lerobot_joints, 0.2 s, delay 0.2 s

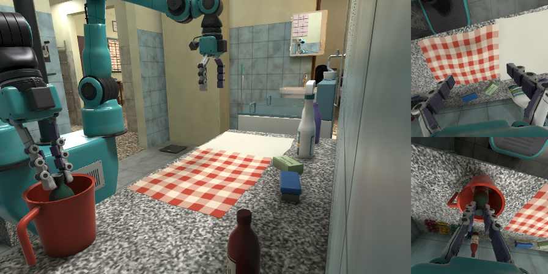R joints 11 -6 132 3 75 -12, 395 -238 139, 26 0 -96, 0 100 0, 18. L joints 14 4 107 0 90 -14, 458 281 253, 0 0 -100, 0 100 0, 116. Torso joints 68. Camera 835 -479 317, -46 85 -26, 88 47 -3
{"right_j1.pos": 11.4, "right_j2.pos": -6.4, "right_j3.pos": 132.4, "right_j4.pos": 3.2, "right_j5.pos": 75.0, "right_j6.pos": -11.9, "right_grip.pos": 16, "left_j1.pos": 13.6, "left_j2.pos": 4.3, "left_j3.pos": 107.4, "left_j4.pos": 0.0, "left_j5.pos": 90.0, "left_j6.pos": -13.6, "left_grip.pos": 100, "t1.pos": 68.1}

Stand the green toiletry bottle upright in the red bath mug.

{"right_j1.pos": 11.3, "right_j2.pos": -5.7, "right_j3.pos": 133.3, "right_j4.pos": 3.0, "right_j5.pos": 75.1, "right_j6.pos": -11.8, "right_grip.pos": 39, "left_j1.pos": 13.6, "left_j2.pos": 4.4, "left_j3.pos": 107.4, "left_j4.pos": 0.0, "left_j5.pos": 90.0, "left_j6.pos": -13.6, "left_grip.pos": 100, "t1.pos": 68.1}
